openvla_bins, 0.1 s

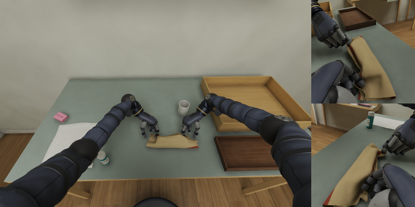R 184 176 720, 0 95 32, -99 3 -10, 24, tips 15 19 125, 15 75 125, 6 43 74, -10 40 66, -21 39 60. L -28 174 722, 3 95 32, -100 2 2, 25, tips 15 -19 124, 15 -75 125, 6 -43 74, -10 -40 66, -21 -39 59. Base. Head 0 49. Camera 673, 0 -66 -75

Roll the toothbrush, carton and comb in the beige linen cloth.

128 125 129 128 128 128 64 128 128 128 128 128 128 128 128 128 128 128 128 128 128 128 128 126 128 128 128 128 67 128 128 128 128 128 128 128 128 128 128 128 128 128 128 128 128 128 128 128 128
